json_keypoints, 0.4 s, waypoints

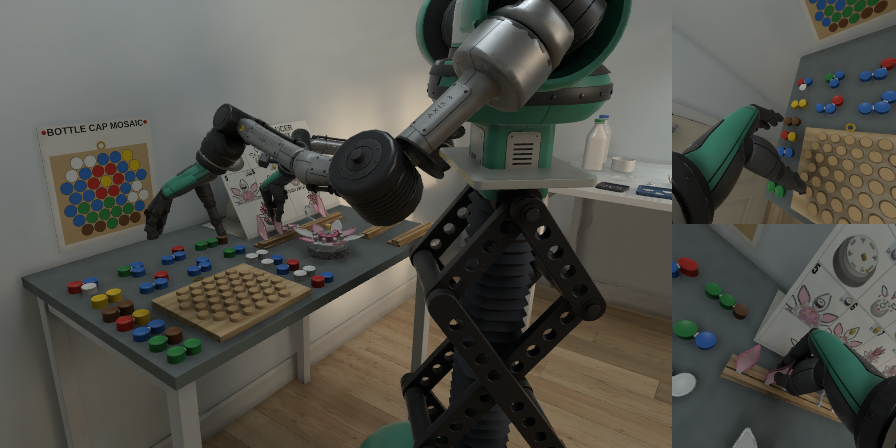R 439 -381 64, -7 5 -100, 73 -67 -8, 0, tips 15 36 124, 16 53 126, 6 43 74, -10 40 66, -22 39 59. L 549 14 166, 0 0 -100, -100 0 0, 96, tips 15 12 123, 21 -106 124, 4 -106 125, -13 -107 122, -28 -104 102. Base. Camera 279 882 476, 0 -95 -32, -100 0 1
{"right": {"points": [447.5, -386.6, 183.5, 431.6, -374.3, 64.7, 446.2, -387.8, 63.1], "thumb": [14.8, 36.2, 124.3], "index": [16.5, 52.6, 125.9], "middle": [6.0, 43.4, 74.3], "ring": [-9.5, 40.3, 65.6], "little": [-21.6, 39.3, 59.2]}, "left": {"points": [549.9, 14.2, 285.8, 491.4, 14.2, 166.0, 607.4, 14.3, 165.6], "thumb": [15.1, 12.0, 123.1], "index": [21.1, -105.7, 124.2], "middle": [4.0, -106.2, 125.3], "ring": [-12.5, -106.9, 121.6], "little": [-28.1, -104.4, 102.2]}, "base": [0.0, 0.0, 0.000]}

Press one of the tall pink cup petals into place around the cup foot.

{"right": {"points": [447.3, -387.0, 192.1, 431.1, -374.6, 73.4, 446.2, -388.4, 71.7], "thumb": [15.0, 38.4, 124.2], "index": [17.2, 47.5, 123.9], "middle": [6.0, 43.4, 72.3], "ring": [-9.5, 40.4, 65.1], "little": [-20.6, 39.3, 58.2]}, "left": {"points": [549.5, 14.2, 285.9, 491.3, 14.2, 166.0, 607.3, 14.4, 165.8]}, "base": [-0.2, -0.1, -0.001]}
